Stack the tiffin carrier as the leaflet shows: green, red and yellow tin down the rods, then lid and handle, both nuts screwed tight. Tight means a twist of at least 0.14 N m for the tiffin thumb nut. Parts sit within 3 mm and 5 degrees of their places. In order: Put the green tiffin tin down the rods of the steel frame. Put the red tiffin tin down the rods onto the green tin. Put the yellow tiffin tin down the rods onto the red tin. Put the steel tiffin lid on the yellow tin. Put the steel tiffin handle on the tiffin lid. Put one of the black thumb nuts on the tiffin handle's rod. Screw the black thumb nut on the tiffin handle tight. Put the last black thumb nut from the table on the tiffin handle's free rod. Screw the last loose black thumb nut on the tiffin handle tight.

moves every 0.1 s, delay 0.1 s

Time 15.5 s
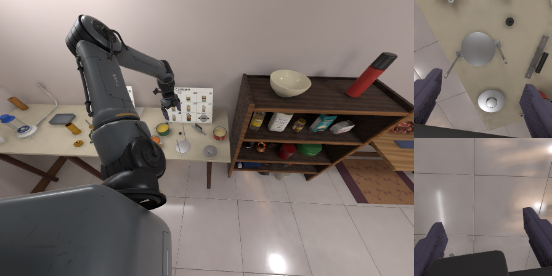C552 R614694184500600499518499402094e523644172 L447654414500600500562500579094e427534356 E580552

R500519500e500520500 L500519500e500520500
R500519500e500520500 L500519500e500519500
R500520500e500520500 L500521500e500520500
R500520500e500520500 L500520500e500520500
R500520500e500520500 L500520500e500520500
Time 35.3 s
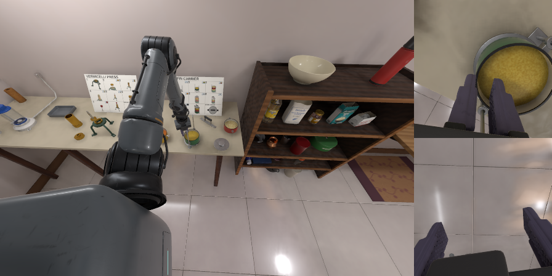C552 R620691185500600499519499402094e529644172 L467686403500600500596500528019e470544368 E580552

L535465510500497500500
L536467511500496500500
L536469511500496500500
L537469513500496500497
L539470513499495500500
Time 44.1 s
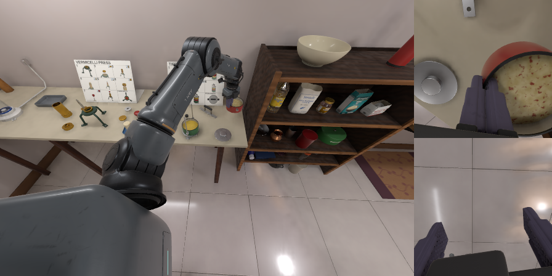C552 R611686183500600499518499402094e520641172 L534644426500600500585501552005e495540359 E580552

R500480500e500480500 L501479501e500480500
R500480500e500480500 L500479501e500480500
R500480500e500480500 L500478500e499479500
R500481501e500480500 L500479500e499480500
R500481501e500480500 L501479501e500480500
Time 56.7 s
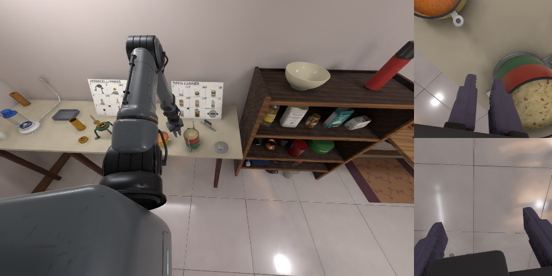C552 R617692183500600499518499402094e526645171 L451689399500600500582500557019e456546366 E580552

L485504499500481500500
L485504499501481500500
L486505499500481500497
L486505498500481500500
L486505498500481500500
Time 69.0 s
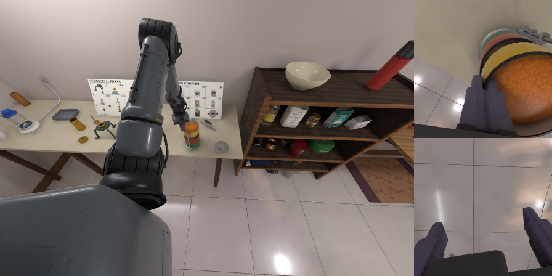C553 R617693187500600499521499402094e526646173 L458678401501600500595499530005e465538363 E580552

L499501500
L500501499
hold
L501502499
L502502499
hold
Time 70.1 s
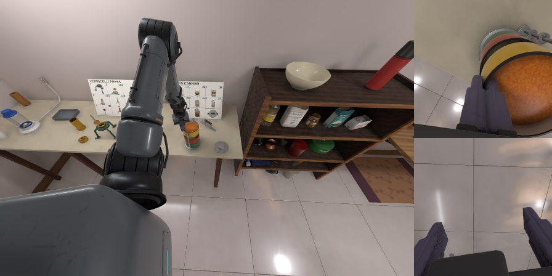C553 R617693187500600499521499402094e526646173 L458678401500600500595500530005e465538363 E580552

L501507500
L501507500
hold
hold
L501503500
L502501500
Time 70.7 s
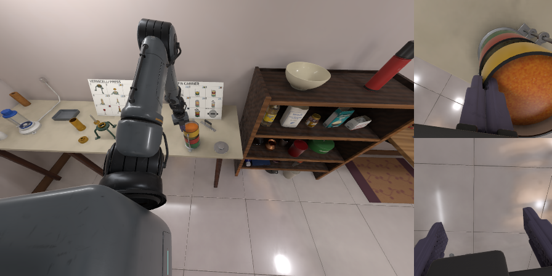C553 R617693187500600499521500402094e526647172 L458678401502600499595498530005e464538363 E580552

L502501500
L502501501
L502501502
L501501502
L500501501
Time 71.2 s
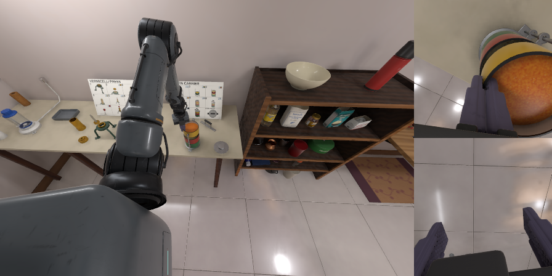C553 R617693187500600499521499402094e526646173 L458678401500600500595500530005e465538363 E580552

L499501501
L499501500
L500501499
hold
L501501498
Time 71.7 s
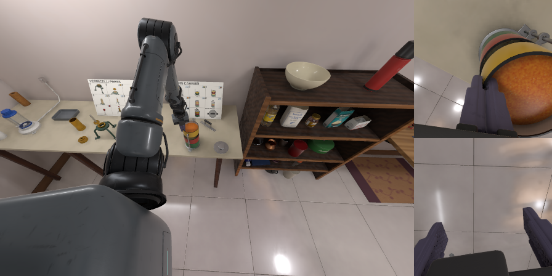C552 R617692183500600499518499402094e526645171 L463676401500600500596500528005e470536363 E580552

L502501499
L502501500
L502501501
hold
L502502501
L501504500
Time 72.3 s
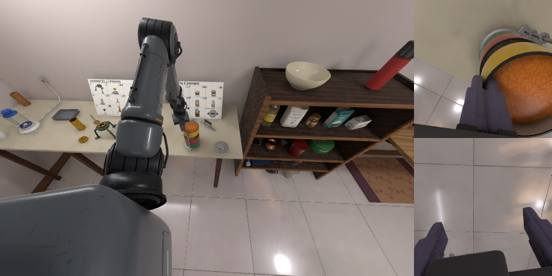C553 R617693187500600499521499402094e526646173 L458678401500600500595500530005e465537363 E580552

L501506500
L501507500e504507503
L501507500
hold
hold
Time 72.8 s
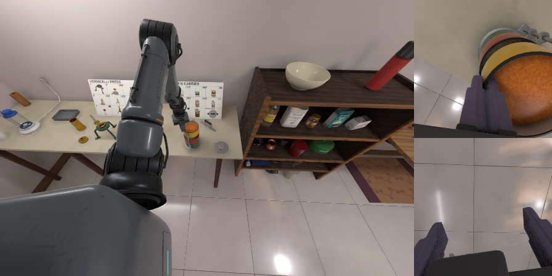C553 R617693187500600499521499402094e526647172 L458678401502600499595498530005e465538363 E580552

L501503500
L502501500
L502500501
L503501501
L502501502
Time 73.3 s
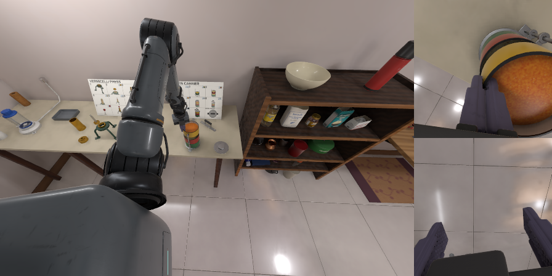C553 R617693187500600499521499402094e526647173 L458678401500600500595500530005e466538363 E580552

L501501502
L500501502
L499501501
L499501500
L499501499
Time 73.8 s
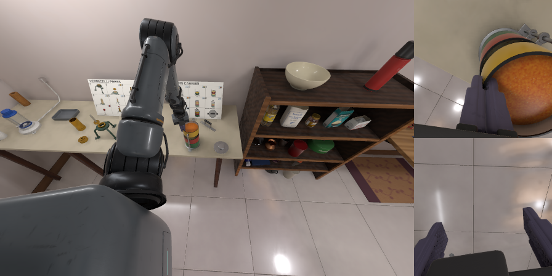C553 R617692183500600499518499402094e526645171 L463676401501600500596499528005e471536363 E580552

L500501499
L501501498
L502501499
L503501500
L503502501
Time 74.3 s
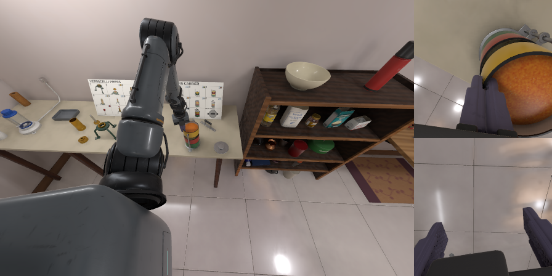C553 R617693187500600499521499402094e526647173 L458678401500600500595500530005e466538363 E580552

L502502502
L502503502
L501504501
L501506501
L501507500
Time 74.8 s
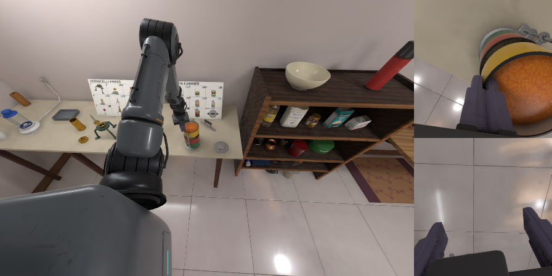C553 R617693187500600499521499402094e526647173 L458678401501600500595499530005e466538363 E580552

hold
hold
L501503501
L501501501
L502500501
L502501502
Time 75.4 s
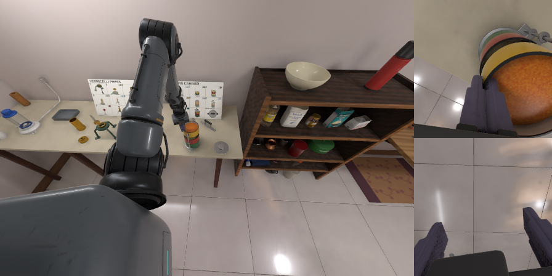C553 R617693187500600499521499402094e526647173 L458678401501600500595499530005e465538363 E580552

L501501503
L500501503
L499501502
L498501501
L498501500
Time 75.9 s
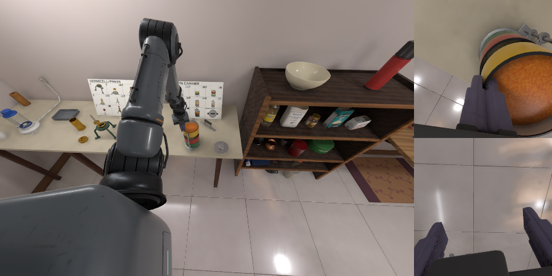C553 R617692183500600499518499402094e526645171 L463676401501600500596499528005e470536363 E580552

L499500498
L500500497
L502499499
hold
L503499500
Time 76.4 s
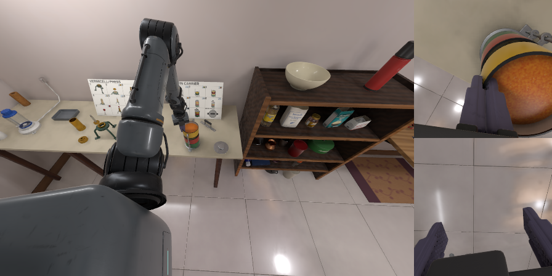C552 R617692183500600499518499402094e526645171 L463677401499600500596501528005e471537363 E580552

L503499501
L503500502
L502500502
L501501501
L501502501
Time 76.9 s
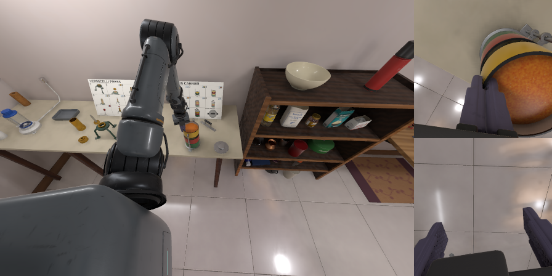C553 R617693187500600499521499402094e526646173 L458678401499600499595501531005e466538363 E580552

L501503501
L502502501
hold
hold
L501503501
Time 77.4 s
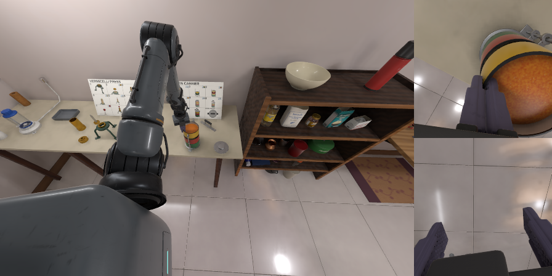C553 R617693187500600499521499402094e526646173 L458680401499600500595501531005e465539364 E580552

L501507501
L501508501
L501507501
L501505501
L501503501
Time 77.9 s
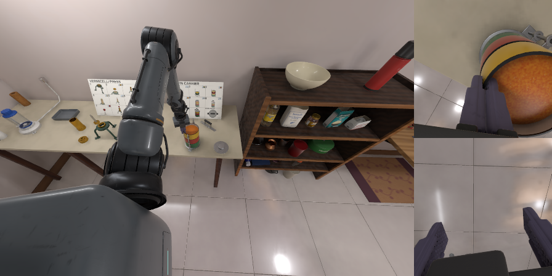C553 R617692183500600499518499402094e526645171 L463682401499600500596501528005e469541365 E580552

L501501501
hold
hold
L501502501500500500514
hold
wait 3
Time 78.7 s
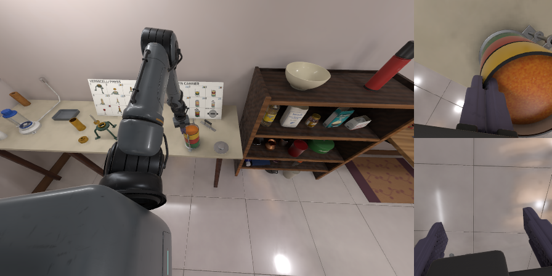C553 R617693187500600499521499402094e526647173 L458684401500600500595500530009e464543365 E580552

hold
hold
hold
L499492499
L502484499
L515481498500499500500
